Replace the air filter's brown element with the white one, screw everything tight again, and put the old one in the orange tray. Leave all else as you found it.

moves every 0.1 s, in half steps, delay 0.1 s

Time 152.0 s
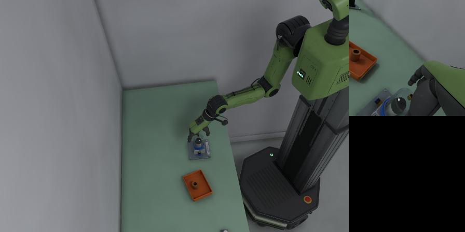C554 R507840463500600500406500466057t515498625i515596625m507544574r490540566e592801508

R500442500
R504424501499502502500
R521422507497498511500
R540430516493496519500
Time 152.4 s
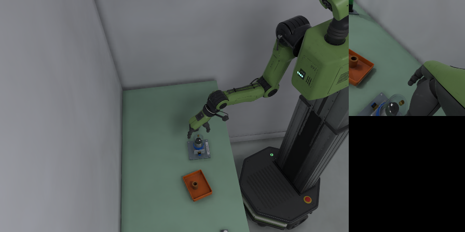C554 R507827463498600499406498467057t515498625i515596625m507544574r490540566e592801509

R556446522492494523500
R560458523489492528500
R557468519489492528500
R550474517490492524500
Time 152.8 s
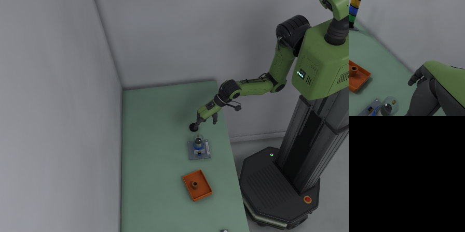C554 R518815468480598492410479463057t515498625i515596625m507544574r490540566e608800520

R534484511494494514500
R514494504498498507500
R502500499
R499502498500500500500
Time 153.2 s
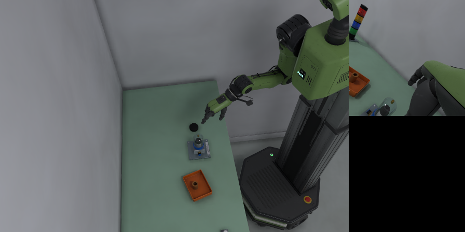C554 R523812470472595487413469461057t515498625i515596625m507544574r490540566e615799525

hold
hold
hold
hold
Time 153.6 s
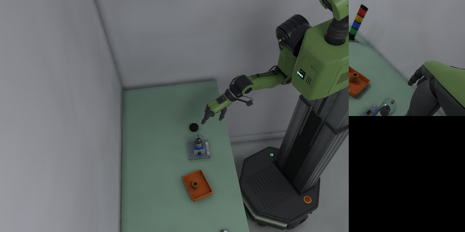C554 R523813470472595487413469461057t515498625i515596625m507544574r490540566e615799525

hold
hold
hold
hold
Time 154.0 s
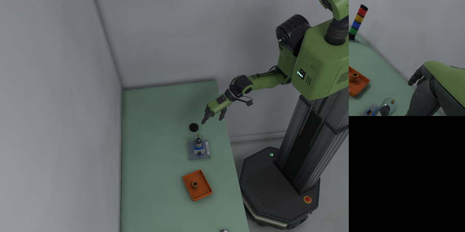C554 R523813469472595487413469461057t515498625i515596625m507544574r490540566e615799525

hold
hold
hold
hold
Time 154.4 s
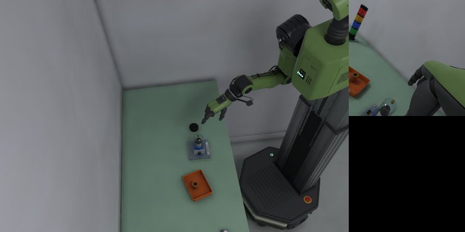C554 R523813469472595487413469461057t515498625i515596625m507544574r490540566e615799525

done
